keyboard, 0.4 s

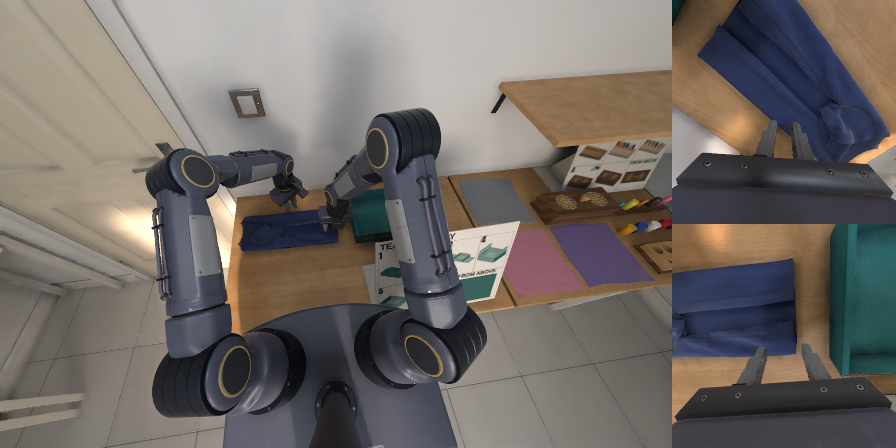R -9 731 443, -9 99 8, 99 8 14, 50. L -173 720 527, 0 100 -1, -68 -1 -74, 20. Base. Head -8 58. Camera 808, 0 85 53, 100 0 0

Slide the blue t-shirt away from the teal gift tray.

R> a5 f6 s2 i1 e1 l2 x3 L> d49 f9 w14 k1 e15 z17
